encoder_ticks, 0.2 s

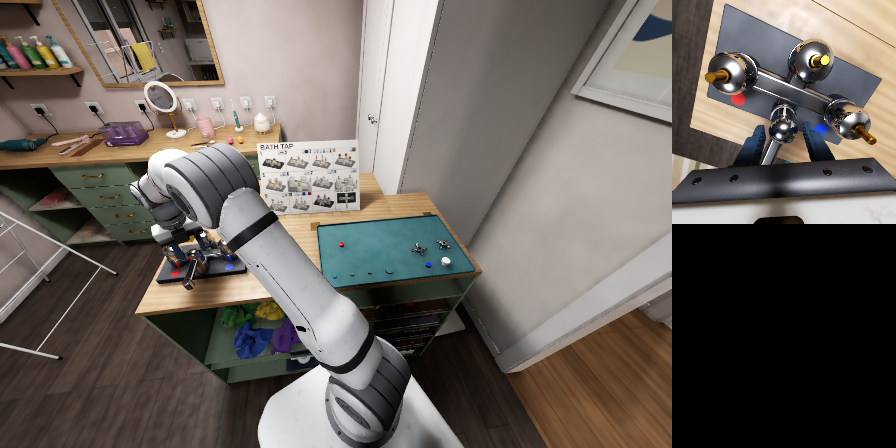R joints -24 39 80 0 62 18, 626 251 110, -1 -1 -100, 10 -100 1, 49. Torso joints 480. Base. Head -31 43. Camera -5 108 657, 63 -38 -68, -51 -86 0
1775,2488,2959,2047,2754,2258,49,480,0,0,2048,1697,2533

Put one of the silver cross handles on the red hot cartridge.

1785,2453,2960,2047,2787,2246,52,480,0,0,2048,1698,2533
